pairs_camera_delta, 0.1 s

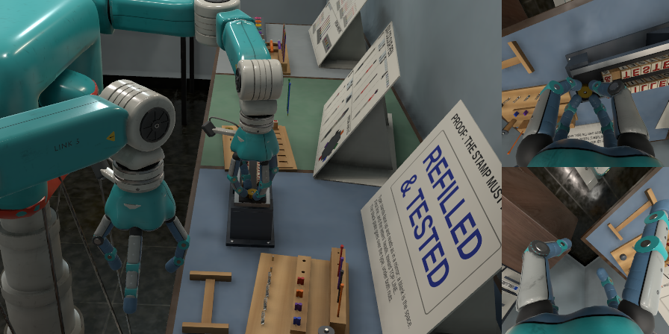R -141 126 780, -5 87 49, 100 4 2, 57, tips 0 -35 123, 96 0 109, 0 35 123, -95 0 110. L 3 40 1093, -5 87 49, -47 -46 76, 20, tips 0 16 124, 16 0 123, 0 -18 124, -17 0 123. Base. Camera 678, 5 -87 -49

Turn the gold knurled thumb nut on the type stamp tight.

R: position x=-1 y=+0 z=+0 grip=+1 thumb thumb_x=+0 thumb_y=+0 thumb_z=+0 index index_x=+0 index_y=+0 index_z=+0 middle middle_x=+0 middle_y=+0 middle_z=+0 ring ring_x=-2 ring_y=+0 ring_z=-2 | L: position x=+0 y=-3 z=-2 rotation rx=+1.1 ry=-18.5 rz=-10.9 grip=+6 thumb thumb_x=+0 thumb_y=+4 thumb_z=+0 index index_x=+4 index_y=+0 index_z=-1 middle middle_x=+0 middle_y=-3 middle_z=-1 ring ring_x=-4 ring_y=+0 ring_z=-1 | base forward=+0 left=+0 turn_left=+0.0
